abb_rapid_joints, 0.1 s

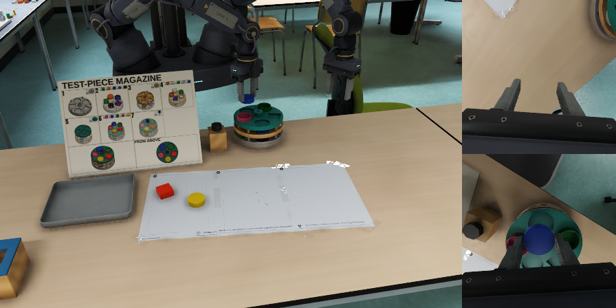R joints -39 75 33 89 -56 57 -110, 268 216 150, 0 -1 -100, -51 86 -1, 48. L joints 41 31 3 95 -25 44 -82, 395 492 177, 0 0 -100, -86 -51 0, 58. Torso joints 581. Base. Camera 1516 -111 722, -83 17 -53, 22 97 -3
T_ROB_R: MoveAbsJ [-38.6,74.6,33.4,88.8,-56.0,56.8,-110.0], vmax, fine, tool0;
T_ROB_R: g_MoveTo 48.0;
T_ROB_L: MoveAbsJ [40.8,31.0,2.9,94.6,-24.6,44.4,-81.6], vmax, fine, tool0;
T_ROB_L: g_MoveTo 57.6;
Set_torso [580.9];
Set_base [0.0,0.0,0.0];

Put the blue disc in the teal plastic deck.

T_ROB_R: MoveAbsJ [-39.1,77.0,32.1,88.9,-57.7,54.5,-109.5], vmax, fine, tool0;
T_ROB_R: g_MoveTo 40.1;
